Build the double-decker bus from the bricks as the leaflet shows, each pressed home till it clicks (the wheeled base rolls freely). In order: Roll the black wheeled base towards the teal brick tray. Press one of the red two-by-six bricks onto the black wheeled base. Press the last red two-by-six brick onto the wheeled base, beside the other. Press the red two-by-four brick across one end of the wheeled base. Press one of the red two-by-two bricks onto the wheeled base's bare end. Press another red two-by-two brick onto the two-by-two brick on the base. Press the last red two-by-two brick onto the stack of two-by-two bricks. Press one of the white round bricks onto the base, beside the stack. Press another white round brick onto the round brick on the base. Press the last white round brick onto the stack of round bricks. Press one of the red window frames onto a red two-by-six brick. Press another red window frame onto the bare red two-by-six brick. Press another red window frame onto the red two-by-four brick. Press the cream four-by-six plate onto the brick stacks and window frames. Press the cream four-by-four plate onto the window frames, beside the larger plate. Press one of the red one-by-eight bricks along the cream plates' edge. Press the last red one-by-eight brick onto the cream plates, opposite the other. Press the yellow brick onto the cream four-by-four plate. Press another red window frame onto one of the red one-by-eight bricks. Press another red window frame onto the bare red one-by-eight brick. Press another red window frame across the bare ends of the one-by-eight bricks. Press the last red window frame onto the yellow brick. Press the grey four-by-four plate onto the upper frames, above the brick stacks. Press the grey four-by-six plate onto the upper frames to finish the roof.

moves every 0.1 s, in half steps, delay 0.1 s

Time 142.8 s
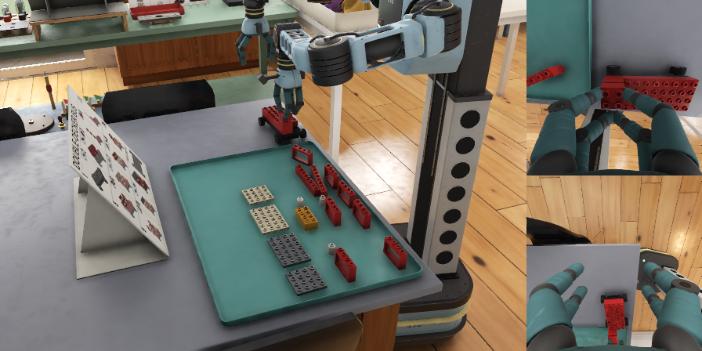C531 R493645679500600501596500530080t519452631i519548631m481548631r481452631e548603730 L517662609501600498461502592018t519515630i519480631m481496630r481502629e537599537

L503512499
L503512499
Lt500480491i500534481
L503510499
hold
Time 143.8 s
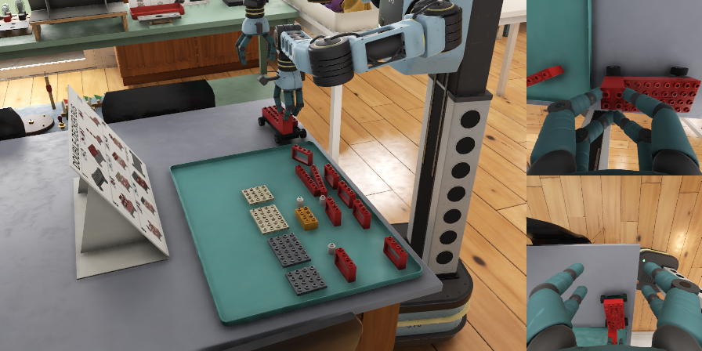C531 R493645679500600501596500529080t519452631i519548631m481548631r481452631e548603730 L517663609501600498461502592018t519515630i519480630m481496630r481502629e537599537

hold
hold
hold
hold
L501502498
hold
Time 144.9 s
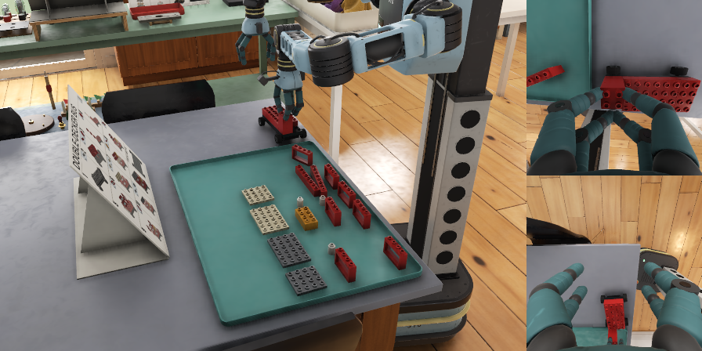C531 R493645679500600501596500530080t519452631i519548631m481548631r481452631e548603730 L517662609501600498461502592020t519516630i519480630m481495630r481503630e537599537

Lt500505500i500495500m500496500r500505500
Lt500518500i500483500m500477500r500525501
Lt500521500i500479500m500475501r500527501
Lt500512501i500487501m500478501r500524501
Li500498500m500488500
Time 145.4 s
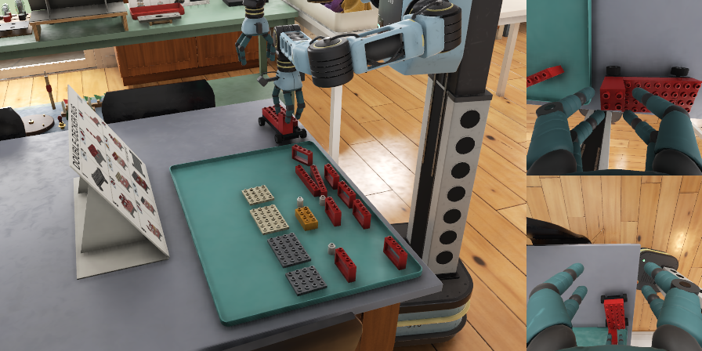C531 R493645679500600501596500530080t519452631i519548631m481548631r481452631e548603730 L516663609501600498461502592055t519534630i519463631m481474631r481525631e537599537

Lt500498501i500505500
hold
Lt500499500
Lr500501500
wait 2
L503478499
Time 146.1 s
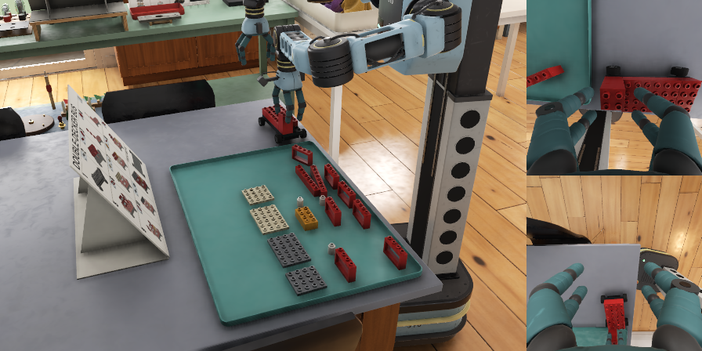C531 R493645679500600501596500530080t519452631i519548631m481548631r481452631e548603730 L516663609501600498461502592052t519534631i519466631m481466631r481534631e537599537

L504458495
L509438471
L515432443
L518446412500496500500
L520468388500492500500
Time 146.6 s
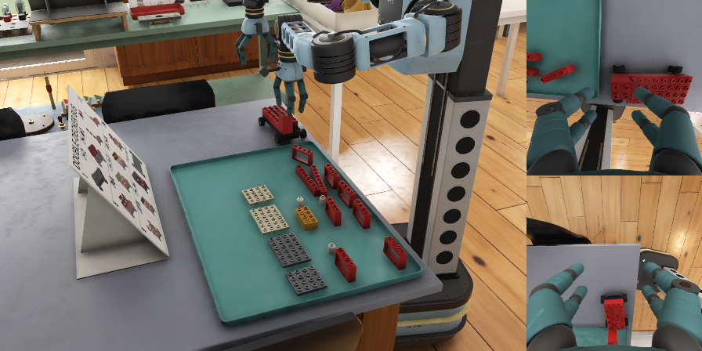C531 R493645679500600501596500530080t519452631i519548631m481548631r481452631e548603730 L518654604501600498461502592052t519534631i519466631m481466631r481534631e538596533

L519490375500484500500
L518502368498478499500
L518506368498474499500
L516508367499472497500t500494500i500506500m500506500r500494500
L518510368499472497500t500488500i500512500m500512500r500488500
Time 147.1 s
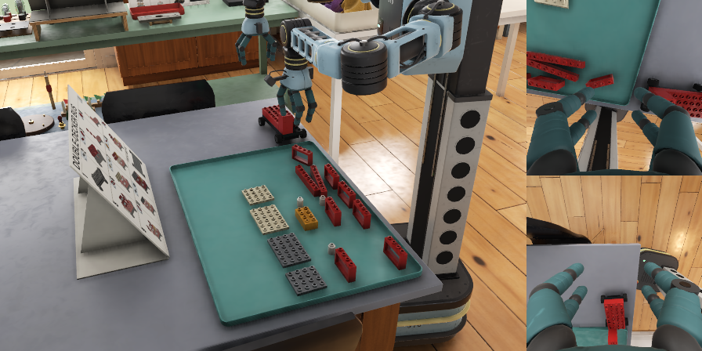C531 R493645679500600501596500529080t519452631i519548631m481548631r481452631e548603730 L521652580500600499449501586052t519534631i519466631m481466631r481534631e551594513

L518510368499472497500t500488500i500512500m500512500r500488500
L522512369498472499500t500496499i500505499m500505499r500495499
L524510370498472499500t500489497i500517495m500517495r500483495
L525512371500472500500t500496499i500505499m500505499r500495499
L525510371500472500500t500490497i500514496m500514496r500486496
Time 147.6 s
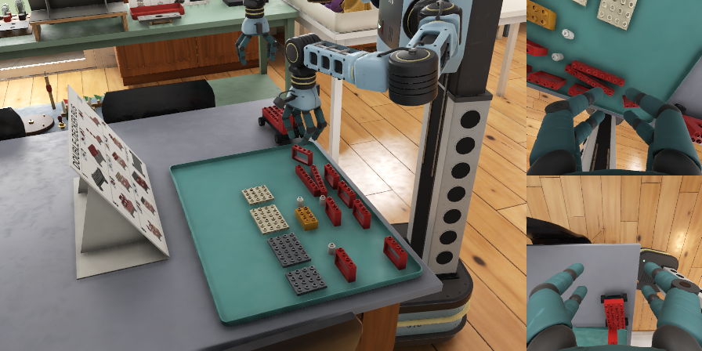C531 R493645679500600501596500530080t519452631i519548631m481548631r481452631e548603730 L524654554501600499434501575021t519519630i519481629m481482629r481518629e572593497

L524510370497472501500t500504501i500495502m500495502r500505502
L522510369497472501500t500504502i500495502
L522510369497474501500
L522510369498474499500
L524512370500472500500
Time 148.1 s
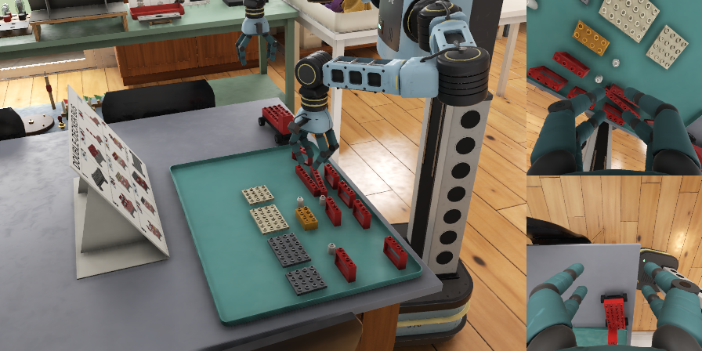C531 R493645679500600501596500529080t519452631i519548631m481548631r481452631e548603730 L528656528501600500421501561024t519521631i519480631m481480631r481520631e593591491

L523512372500472500500
L523510372499472502500
L523508372497474501500
L523510372497476501500
L521514376497480501500
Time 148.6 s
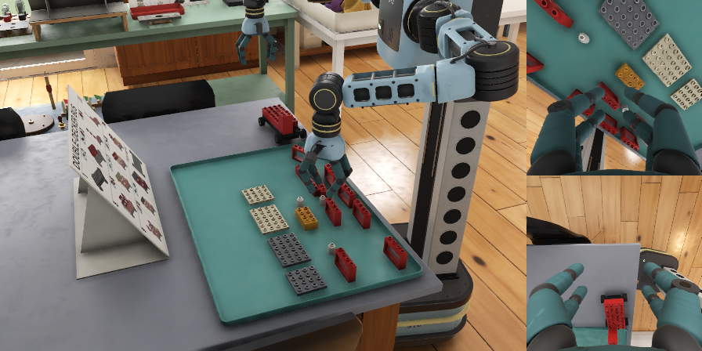C531 R493645679500600501596500530080t519452631i519548631m481548631r481452631e548603730 L532658502501600501410500545025t519521631i519480631m481480631r481521631e606589491

L521524391498486499500
L518534412
L512538444
L506536472497500501500
L504524491
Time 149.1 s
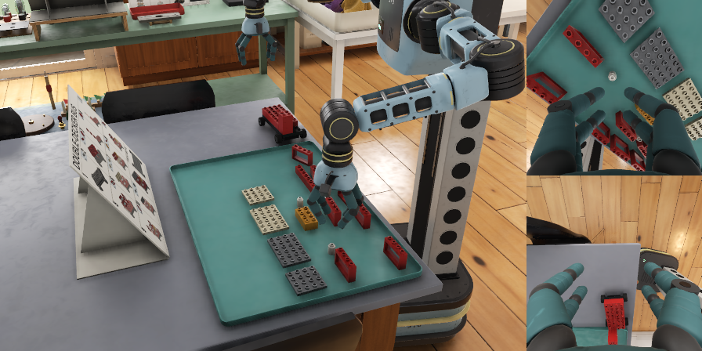C531 R493645679500600501596500530080t519452631i519548631m481548631r481452631e548603730 L536664483501600501407501537025t519521631i519480631m481480631r481521631e609589491

L503512499
hold
hold
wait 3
L500498504
hold
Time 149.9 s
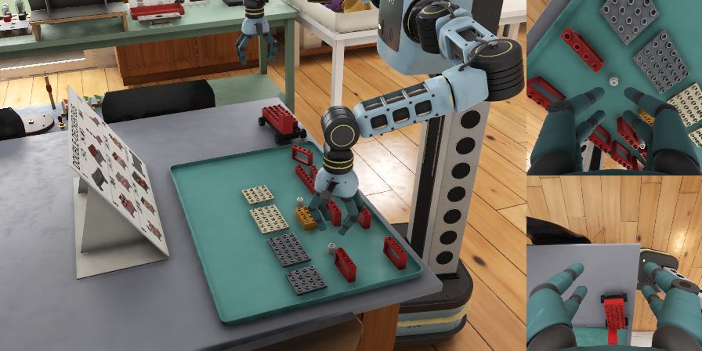C531 R493645679500600501596500530080t519452631i519548631m481548631r481452631e548603730 L536667482501600500407501538025t519521631i519480631m481480631r481521631e608589491

hold
hold
hold
L502506501
L503514499
L503526497
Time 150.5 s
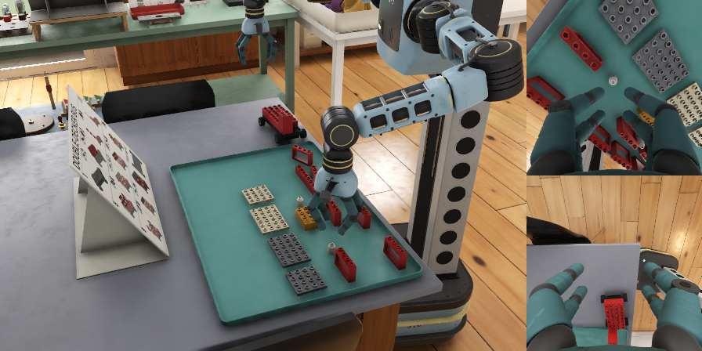C531 R493645679500600501596500530080t519452631i519548631m481548631r481452631e548603730 L536667482501600500407501538025t519521631i519480631m481480631r481521631e608589491

L503534497
L503538499
L502540501
L502536501
L504532502
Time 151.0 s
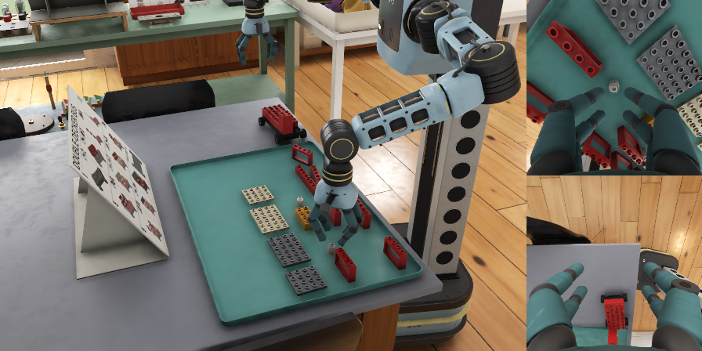C531 R493645679500600501596500530080t519452631i519548631m481548631r481452631e548603730 L536674482501600500407501538025t519521631i519480631m481480631r481521631e606590491

L504524500
L504516500
L502508501
hold
hold
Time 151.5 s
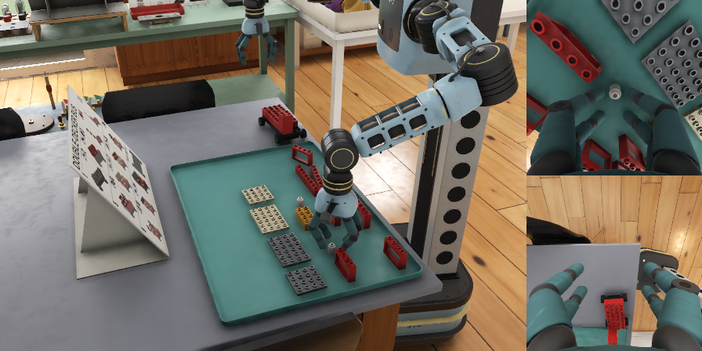C531 R493645679500600501596500530080t519452631i519548631m481548631r481452631e548603730 L536679482501600500407501538025t519521631i519480631m481480631r481521631e604591491

hold
Lt500494499i500504500m500504500r500496500
hold
Lt500495500i500504500m500504500r500496500
Lt500496500i500504500m500504500r500496500
Lt500496500i500504500m500504500r500496500
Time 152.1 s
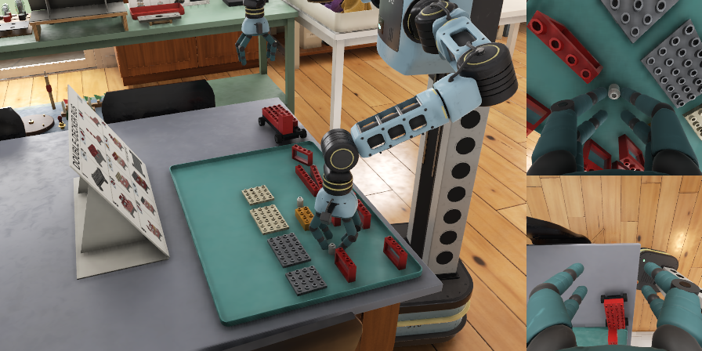C531 R493645679500600501596500530080t519452631i519548631m481548631r481452631e548603730 L536679482501600500407501538015t519515631i519484631m481484631r481516631e604591491

Lt500495500i500504500m500504500r500496500
Lt500495500i500505500m500504500r500496500
Lt500495500i500505500m500504500r500496500
Lt500495500i500505500m500504500r500496500
Lt500500499i500500499m500504500r500496500
Lt500500499i500500499m500504500r500496500
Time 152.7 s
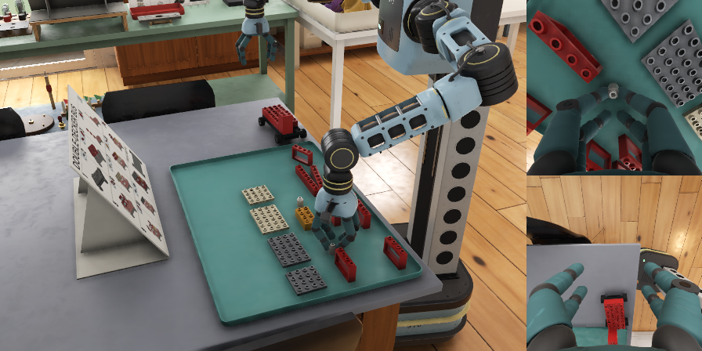C531 R493645679500600501596500530080t519452631i519548631m481548631r481452631e548603730 L536679482501600500407501538006t519509632i519487632m481489631r481511631e604591491

Lm500504500r500496500
Lm500500501r500501500
Lt500497499i500506498m500504498r500496498
Lt500495498i500508497m500506497r500494497
Lt500496499i500506498m500504497r500495498
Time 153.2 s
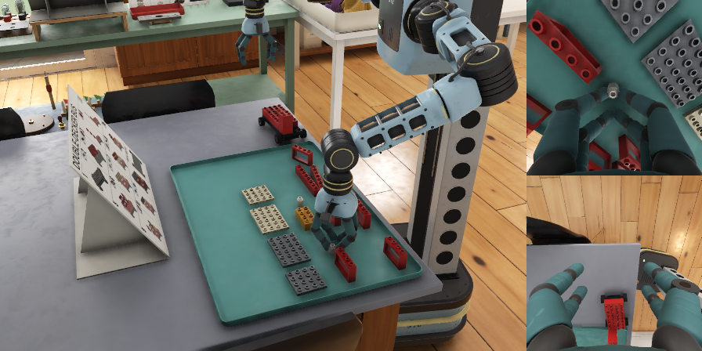C531 R493645679500600501596500530080t519452631i519548631m481548631r481452631e548603730 L536679482501600500407501538005t519509631i519488631m481493631r481507630e604591491

Lm500504498
L502492501i500506498
L502480501
L502470501
L502470501
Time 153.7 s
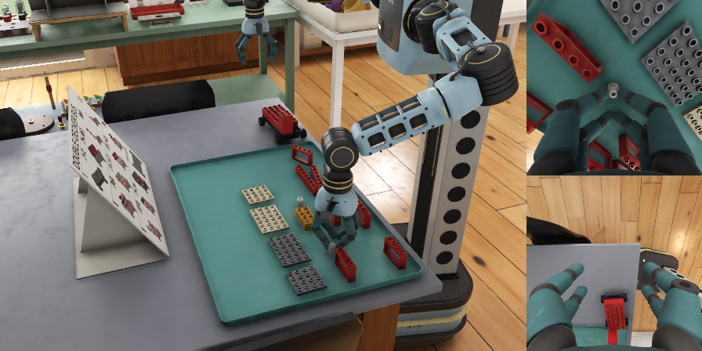C531 R493645679500600501596500530080t519452631i519548631m481548631r481452631e548603730 L536677482501600500407501538004t519509631i519488631m481493630r481506630e605591491

L502476501
hold
hold
hold
hold
L502478501
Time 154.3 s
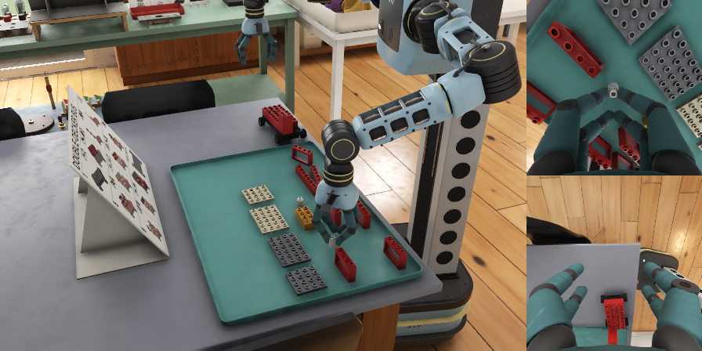C531 R493645679500600501596500530080t519452631i519548631m481548631r481452631e548603730 L536674481501600500407501538004t519509631i519488631m481493630r481506630e606590491

L502454501
L500420500
L500398504t500496498m500505498r500496498
L498390523500502500500t500495498i500507498m500506498r500494498
L498398548501508498500t500494497i500508497m500507497r500493497
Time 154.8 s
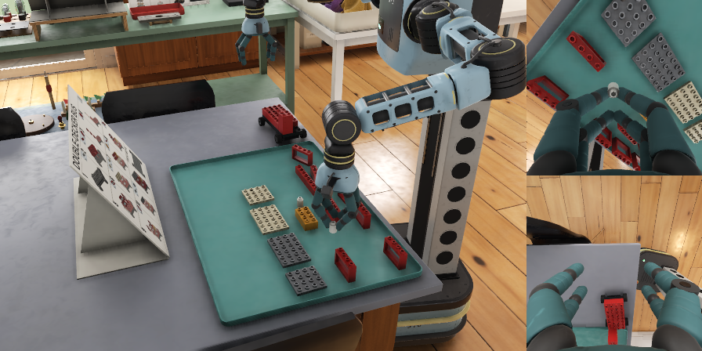C531 R493645679500600501596500530080t519452631i519548631m481548631r481452631e548603730 L536662482500600500407501538004t519509631i519488631m481494630r481506630e609588491

L497424580501520498500t500494497i500510496m500508496r500492496
L496454606501534498500t500493497i500511496m500510496r500491496
L494476625501544498500i500512495m500510495r500490495
L494490634501548498500t500493497
L494496635503550499500i500512495m500510495
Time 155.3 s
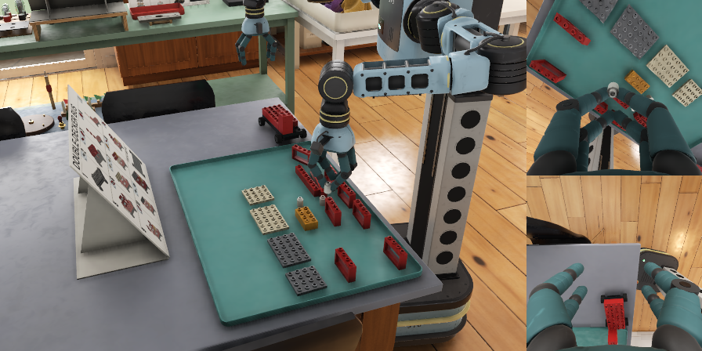C531 R493645679500600501596500529080t519452631i519548631m481548631r481452631e548603730 L535649499501600499416501554003t519508630i519488631m481494630r481506630e611587492

L495500636503550499500
L495500636502550501500
L495500636502550501500
L494500635502550501500
L494498635503548499500e411522503
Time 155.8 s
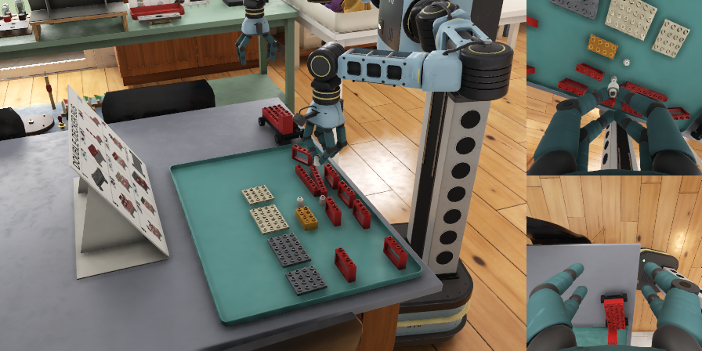C531 R493645679500600501596500530080t519452631i519548631m481548631r481452631e548603730 L534649526501600499439501579003t519508630i519489631m481494630r481506630e602589491

L494498635503548499500
L497496633503550499500
L498496631502550501500
L498496631502550501500e386516538
L498498631502548501500
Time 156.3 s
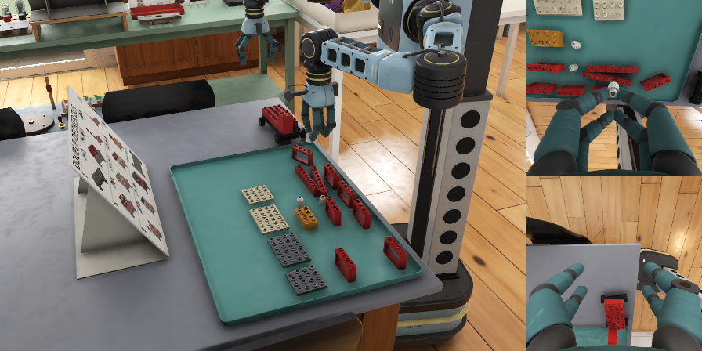C531 R493645679500600501596500530080t519452631i519548631m481548631r481452631e548603730 L532649552501600499469501595003t519508630i519489631m481494630r481506630e583594493

L496500630502548501500
L496500630500548500500
L495498632502550501500
L495498632502550501500
L495498632502550501500
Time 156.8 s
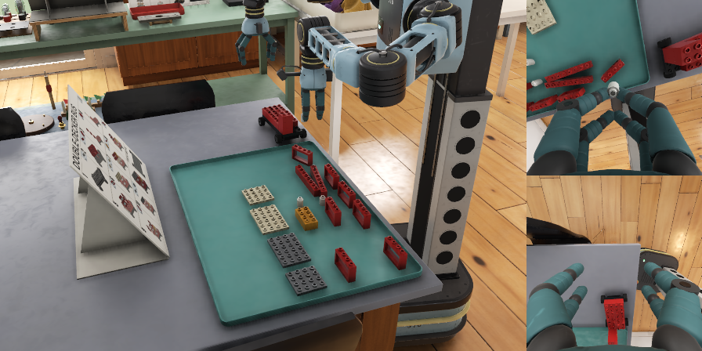C531 R493645679500600501596500530080t519452631i519548631m481548631r481452631e548603730 L531649578500600499503501600003t519508630i519489631m481494630r481506630e559597506

L495504632502548501500
L495514627502546501500
L496542606502534501500
L499570579502522501500
L502588545
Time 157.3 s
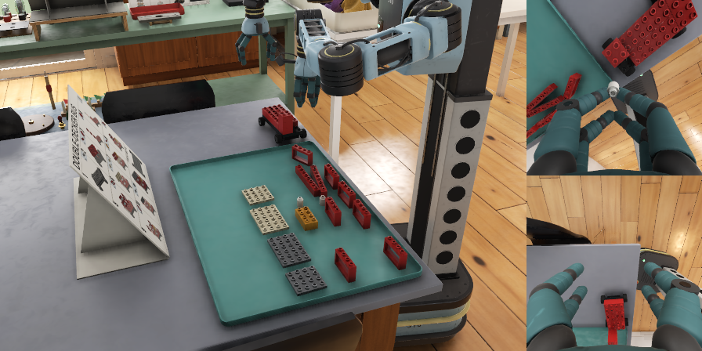C531 R493645679500600501596500530080t519452631i519548631m481548631r481452631e548603730 L529652603500600498533502594003t519508630i519489631m481494630r481506630e542600527

L504590521
L503576503
L501558498
L502536496
Lt500495498i500510496m500508496r500492496
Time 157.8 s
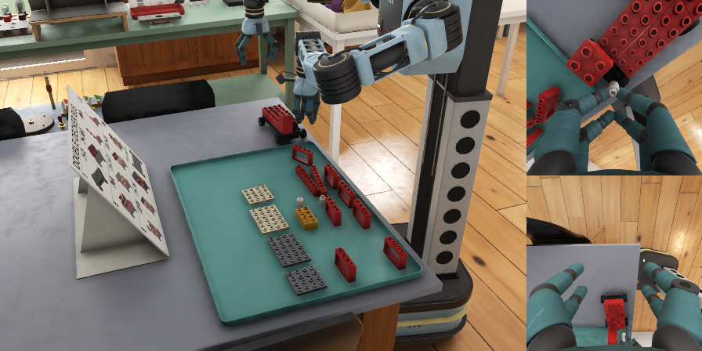C531 R493645679500600501596500530080t519452631i519548631m481548631r481452631e548603730 L529668607500600499536501593002t519508630i519489631m481494630r481506630e541607533

Lt500497499i500506498m500504498r500496498
Lt500498500i500505498m500503499r500497499
hold
hold
L501498498m500504498
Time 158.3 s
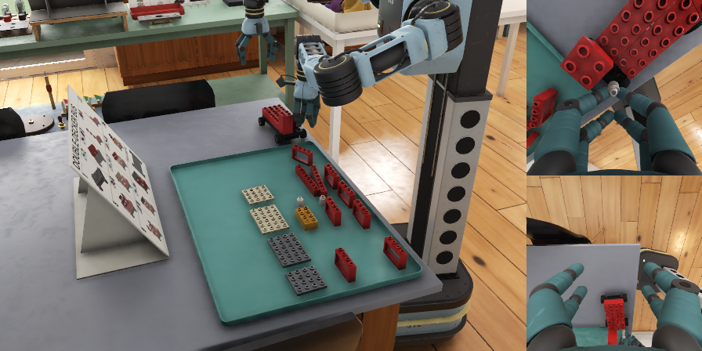C531 R493645679500600501596500529080t519452631i519548631m481548631r481452631e548603730 L529669607500600499536501593004t519509631i519489631m481493630r481506630e541608532

hold
L500498496
hold
hold
hold
hold
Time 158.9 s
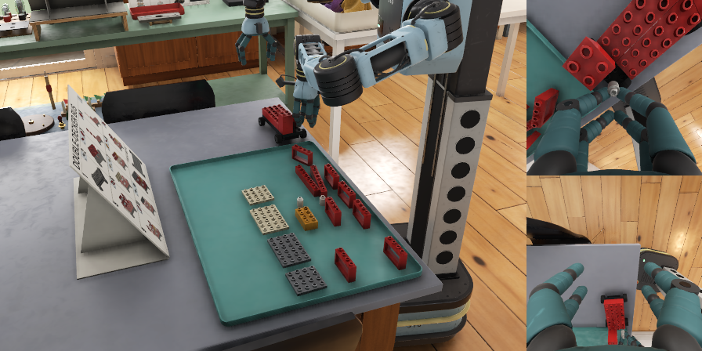C531 R493645679500600501596500530080t519452631i519548631m481548631r481452631e548603730 L529669607500600499536501593004t519509631i519489631m481494630r481507630e541608532

L503502499502500501500
L503506499
L503510499504500500500
L503510499
L503508499504500500500
Lt500496498
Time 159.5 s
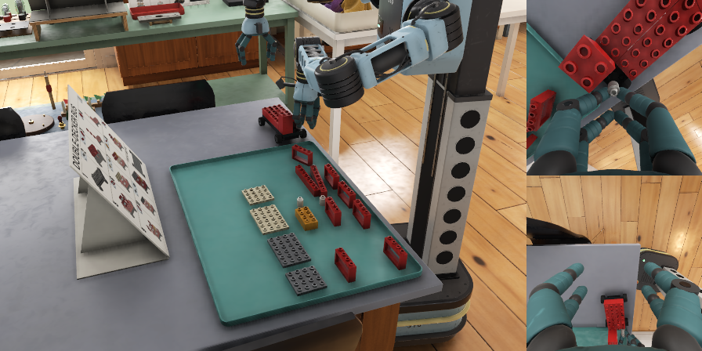C531 R493645679500600501596500530080t519452631i519548631m481548631r481452631e548603730 L529670607500600501536499593004t519509631i519489631m481494630r481507630e542609531

L502502501
L502502501
L503504499
L501504498
L501504498
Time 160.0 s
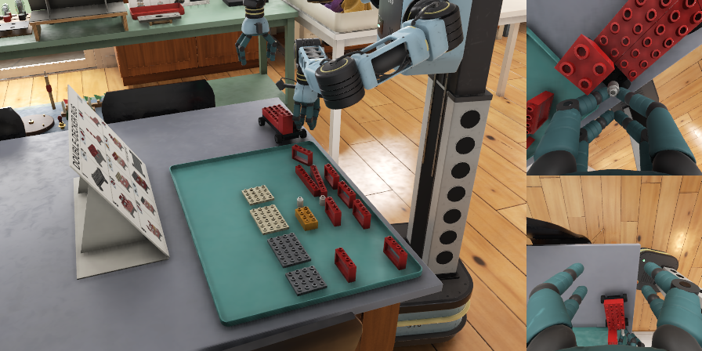C531 R493645679500600501596500530080t519452631i519548631m481548631r481452631e548603730 L529671607500600502536498593003t519508630i519489631m481494630r481507630e542609531

L501504498
L503504499
L503498499t500496499i500506498m500506498r500494498
hold
hold
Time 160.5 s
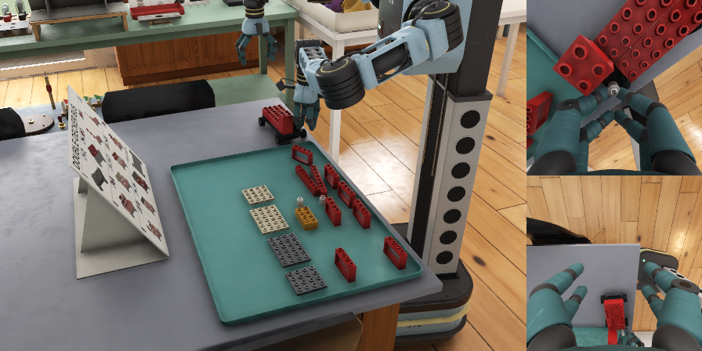C531 R493645679500600501596500530080t519452631i519548631m481548631r481452631e548603730 L529672607500600502536498593003t519508631i519489630m481494630r481506630e542609531

Lt500496498
hold
hold
L503500499t500497499m500505498r500496498
L503502497
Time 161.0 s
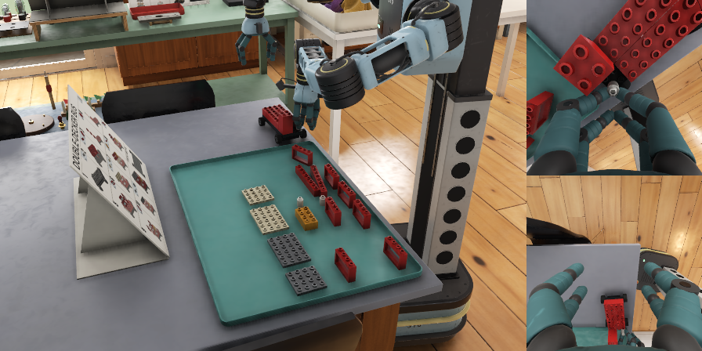C531 R493645679500600501596500530080t519452631i519548631m481548631r481452631e548603730 L529671607500600502536498593003t519508630i519489631m481494631r481506630e542609531

L503504497
L503504497
L503504497
Lt500496498i500506498m500506497r500494497
Lt500498499m500505498r500496498
